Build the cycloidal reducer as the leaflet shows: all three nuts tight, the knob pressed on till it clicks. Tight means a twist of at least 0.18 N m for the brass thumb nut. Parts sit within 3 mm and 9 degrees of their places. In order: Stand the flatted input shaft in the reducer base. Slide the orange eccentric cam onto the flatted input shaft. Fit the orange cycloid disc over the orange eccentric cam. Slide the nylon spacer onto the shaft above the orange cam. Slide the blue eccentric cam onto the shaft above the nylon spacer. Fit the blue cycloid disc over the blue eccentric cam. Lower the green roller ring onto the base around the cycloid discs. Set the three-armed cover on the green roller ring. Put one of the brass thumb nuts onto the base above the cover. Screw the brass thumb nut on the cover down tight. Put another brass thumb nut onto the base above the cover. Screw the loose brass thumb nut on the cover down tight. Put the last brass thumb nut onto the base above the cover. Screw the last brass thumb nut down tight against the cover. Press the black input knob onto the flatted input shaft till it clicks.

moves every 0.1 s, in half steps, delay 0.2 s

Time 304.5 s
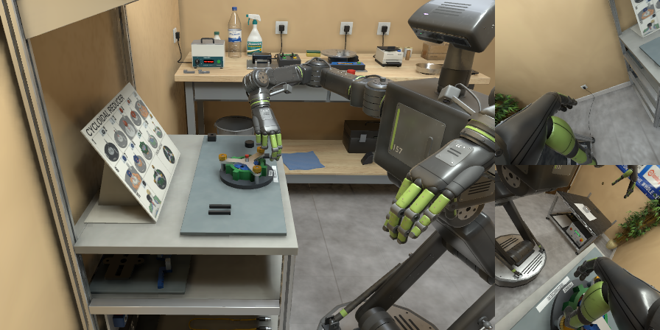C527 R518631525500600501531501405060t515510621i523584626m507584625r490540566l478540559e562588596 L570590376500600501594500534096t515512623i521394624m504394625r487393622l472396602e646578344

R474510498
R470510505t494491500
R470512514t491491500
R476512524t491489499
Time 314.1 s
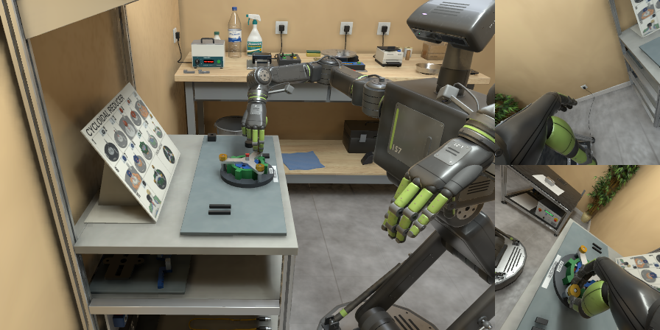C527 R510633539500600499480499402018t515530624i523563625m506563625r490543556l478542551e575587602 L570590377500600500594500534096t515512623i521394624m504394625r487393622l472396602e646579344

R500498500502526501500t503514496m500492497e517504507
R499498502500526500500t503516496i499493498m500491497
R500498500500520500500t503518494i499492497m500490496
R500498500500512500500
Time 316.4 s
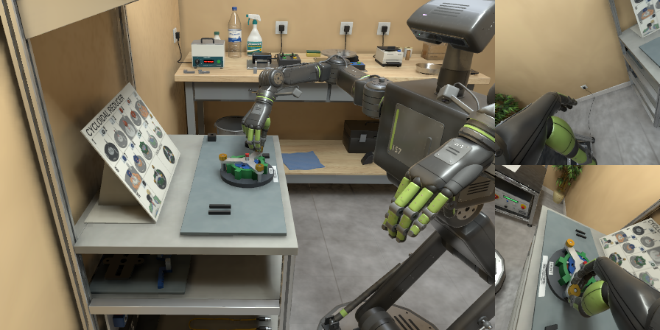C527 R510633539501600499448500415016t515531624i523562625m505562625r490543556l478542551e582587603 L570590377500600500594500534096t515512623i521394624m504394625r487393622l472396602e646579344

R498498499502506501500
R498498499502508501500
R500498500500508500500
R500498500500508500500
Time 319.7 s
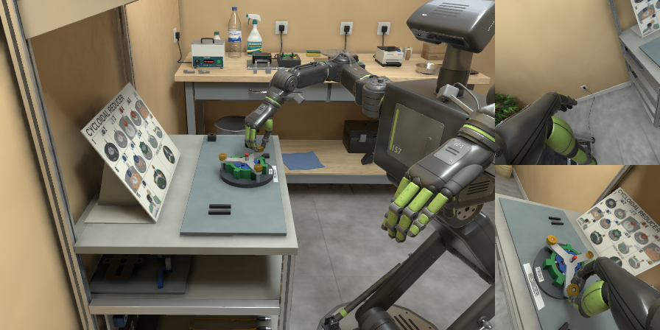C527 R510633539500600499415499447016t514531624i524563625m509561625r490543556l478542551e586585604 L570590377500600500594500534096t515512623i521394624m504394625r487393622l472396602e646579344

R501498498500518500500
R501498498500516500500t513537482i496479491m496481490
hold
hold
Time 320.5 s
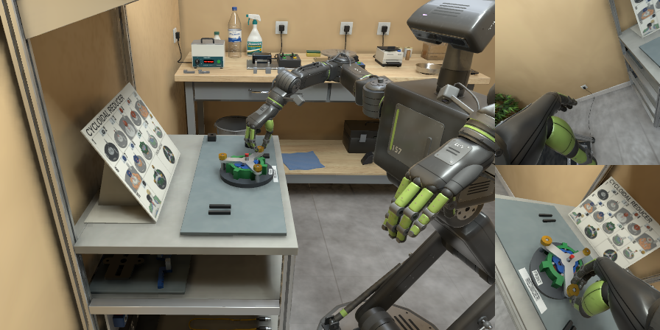C527 R511633539500600500409500458015t513531624i524563625m506560625r490543556l478542551e586585604 L570590377500600500594500534096t515512623i521394624m504394625r487393622l472396602e646579344

hold
hold
hold
hold
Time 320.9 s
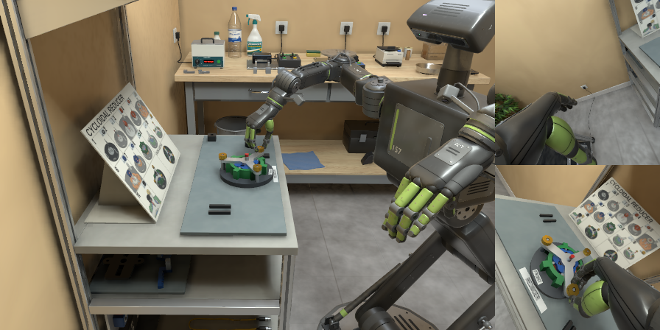C527 R511633539500600499410500457015t514531624i524563625m506560625r490543556l478542551e586585604 L570590377500600500594500534096t515512623i521394624m504394625r487393622l472396602e646579344

R498498499
hold
hold
hold
Ri496477490m499484491
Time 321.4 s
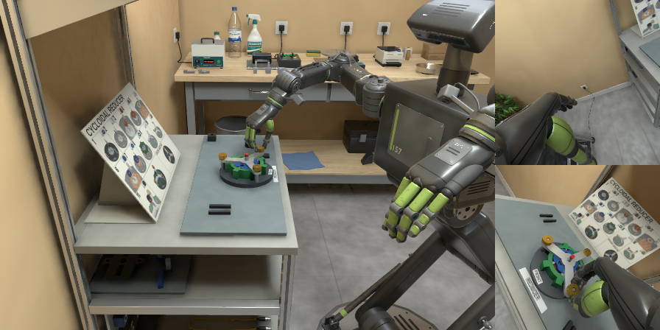C527 R511633539500600499410500457015t515531624i524563625m506559625r490543556l478542551e586585604 L570590377500600500594500534096t515512623i521394624m504394625r487393622l472396602e646579344

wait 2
Rt512534485i496479491m499485492
Rt506516495i498490497m499493497
Rt500499500i500501500m500501500
Rt500498500i500502500m500503500
Rt500496500i500504500m500505500
Rt500489500i500513500m500514500r500499502l500499501
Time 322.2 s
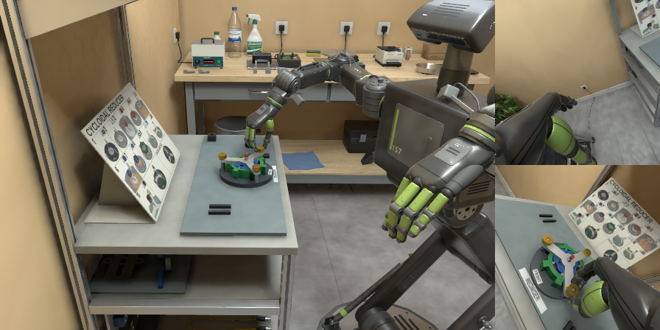C527 R511633539500600499410500457020t515528624i524565625m507561625r490543556l478542551e586585604 L570590377500600500594500534096t515512623i521394624m504394625r487393622l472396602e646579344

Rt501478499i500522500m500522500r500499504l501498505
Rt500484500i500515500r500497505l500499503
Rt500492500r500498506l501498503
Rr500500504l501498503
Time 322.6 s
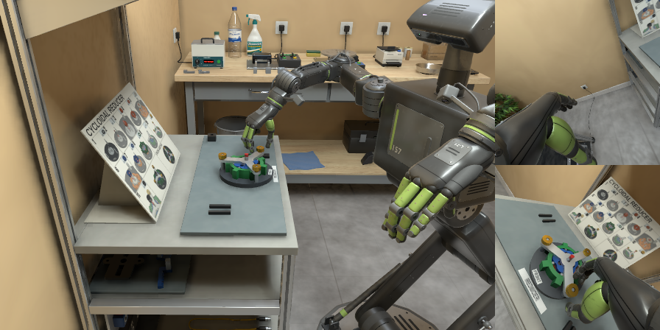C527 R511633539500600499409500458058t515510624i524584626m507582625r490541560l478540555e586585604 L570590377500600500594500534096t515512623i521394624m504394625r487393622l472396602e646579344

Rr500501503
Rr500500502l500500502
Rr500500502
Rl500500501
Rr500500501l500500501
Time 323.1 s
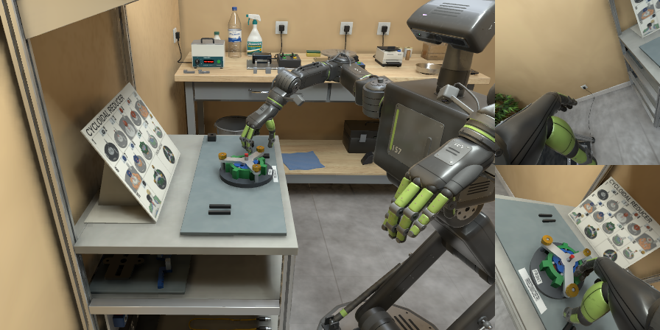C527 R511633539500600499409500458061t515509624i524585626m507584625r490541566l479539558e586585604 L570590377500600500594500534096t515512623i521394624m504394625r487393622l472396602e646579344

Rt500502500i500498500m500498500
R500494500t500505500i500495500m500495500
R500486500
R498476508t500506500i499497500
R495472518t500501500
R492478537500498500500t500506500i499496500m499496500r500500499
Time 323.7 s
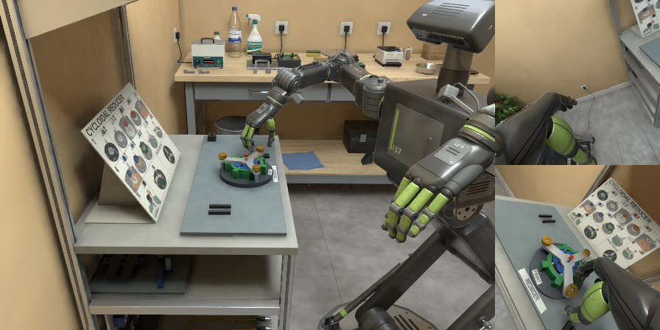C527 R511631539500600500409500458052t515513624i524580626m507580625r490540566l478539559e586585604 L570590377500600500594500534096t515512623i521394624m504394625r487393622l472396602e646579344

R487490559500496500500t500499500i500499500m499500500r499500500
R485506576500496500500t500499500m500501500r499500500
R481522587500496500500r500500501
R481534592500494500500e524506501
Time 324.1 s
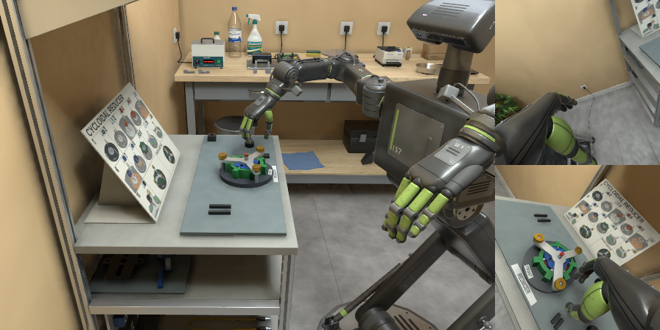C527 R508628549500600499410500456047t515516624i523578626m506578625r490540566l478539559e592584605 L570590377500600501594500534096t515512623i521394624m504394625r487393622l472396602e646579344

R482540590500494500500
R483538579502496501500
R486536565503496499500
R490528545
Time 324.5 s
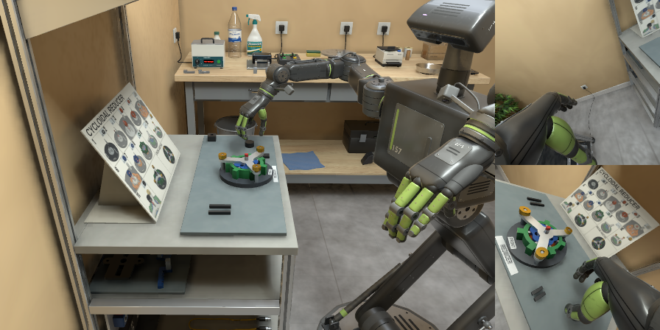C527 R505635569500600499412500453050t515515624i523579626m506580625r490540566l478539559e596585605 L570590377500600500594500534096t515512623i521394624m504394625r487393622l472396602e646579344

R494518524
R497508510
hold
hold
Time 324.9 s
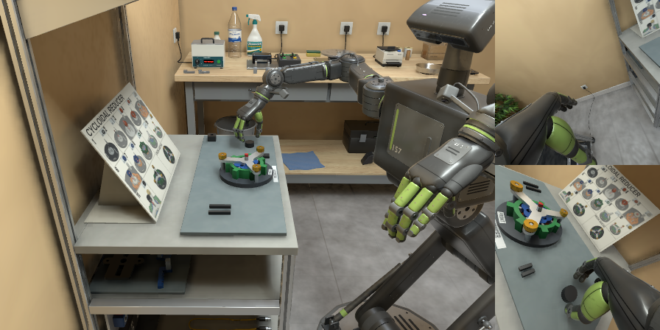C527 R503641578500600500413500451050t515515624i523579626m506580625r490540567l478539559e595585605 L570590377500600500594500534096t515512623i521394624m504394625r487393622l472396602e646579344

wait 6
R499498497
hold
hold
hold
R498502499500498500500
R498506499
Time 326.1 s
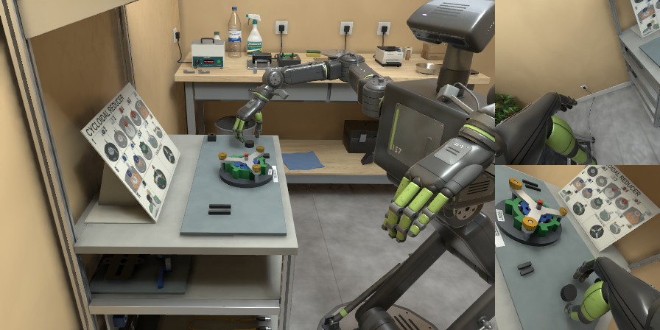C527 R502641578500600500413500452050t515515624i523579626m506580625r490540567l478539559e595585605 L570590377500600500594500534096t515512623i521394624m504394625r487393622l472396602e646579344

R499508497
R499508497500498500500
R499508497
R498508499
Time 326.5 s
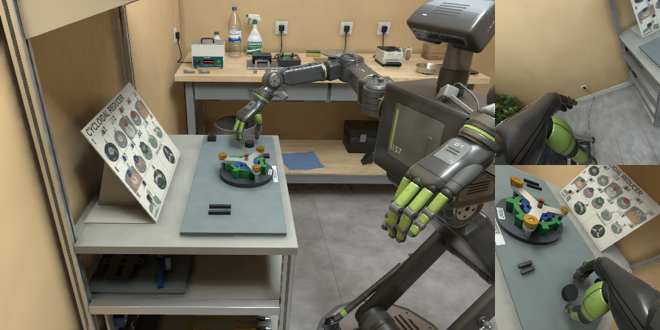C527 R502643578500600500413500450050t515515624i523579626m506580625r490540567l478539559e595585605 L570590377500600500594500534096t515512623i521394624m504394625r487393622l472396602e646579344

R500508500
R501508498
R501508498
R500508500
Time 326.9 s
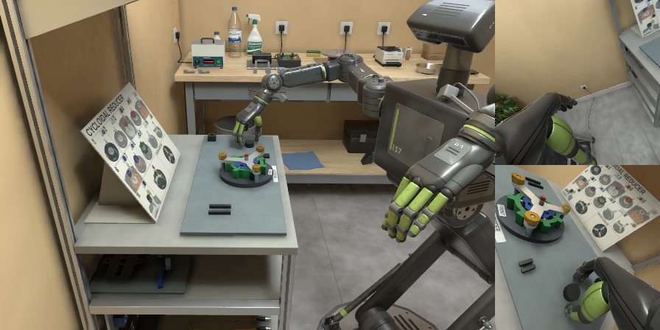C527 R502645578500600500413500450050t515515624i523579626m506580625r490540567l478539559e594585605 L570590377500600500594500534096t515512623i521394624m504394625r487393622l472396602e646579344

R500508500
R501508498
R499510497
R500498500
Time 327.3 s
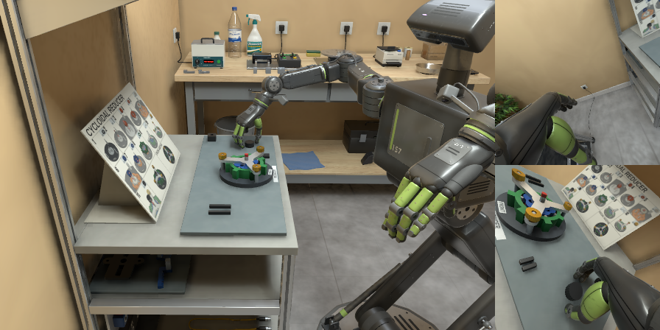C527 R502647578500600500413500450049t515515624i523578625m506580625r490540567l478539559e594585605 L570590377500600500594500534096t515512623i521394624m504394625r487393622l472396602e646579344

Ri501502500
hold
hold
R499498497
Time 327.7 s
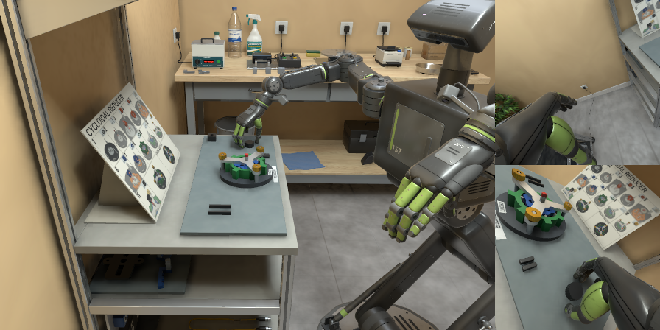C527 R502647578500600500413500450050t515515624i524579625m506579625r490540567l478539559e594585605 L570590377500600500594500534096t515512623i521394624m504394625r487393622l472396602e646579344

hold
Rt500505500i500495500m500495500
R501498498
Rt500505500i499495500m500495500
Rt500504500i500495500m500496500
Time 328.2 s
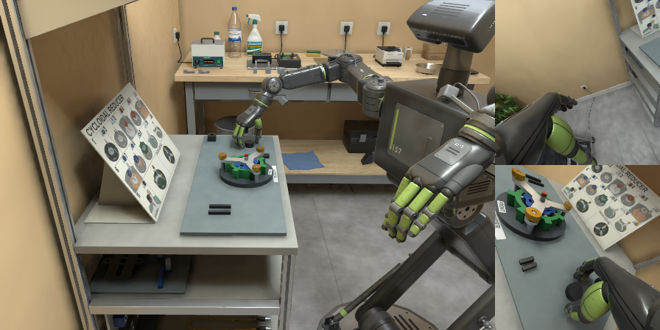C527 R502647578500600500413500450045t515517625i524577625m506577625r490540567l478539559e594585605 L570590377500600500594500534096t515512623i521394624m504394625r487393622l472396602e646579344

Rt500504500i500495500m500496500
Rt500504500i500495500m500496500
Rt500504500i500495500m500496500
Rt500505500i500495500m500496500
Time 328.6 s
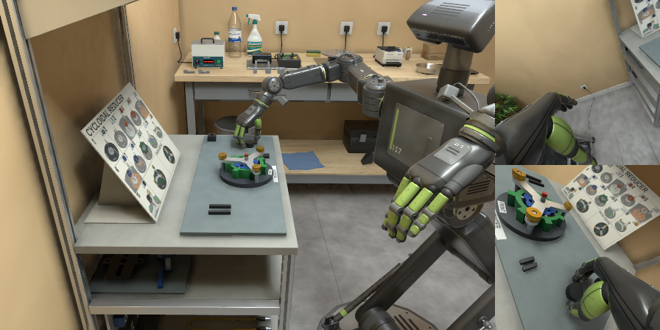C527 R502647578500600500413500450034t515522625i524571625m506571625r490540567l478539559e594585605 L570590377500600500594500534096t515512623i521394624m504394625r487393622l472396602e646579344

Rt500500499i500499500m500496500
Rt500501499i500499499m500500501
Rt501515496i499492498m500495498r500500498l501501499
Rt503529491i498487496m499489495r500500497l501501498
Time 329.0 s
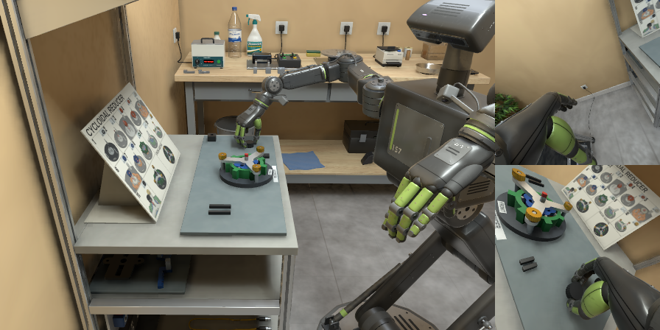C527 R502647578500600500413500450030t515523624i524568626m506568625r490540567l478539559e594585605 L570590377500600500594500534096t515512623i521394624m504394625r487393622l472396602e646579344

Rt503532489i498484495m499486494r500500497l501501497
Rr500500497
Ri497483495r500500497l500500498
Rt503531489m500486494r500500497l500500498
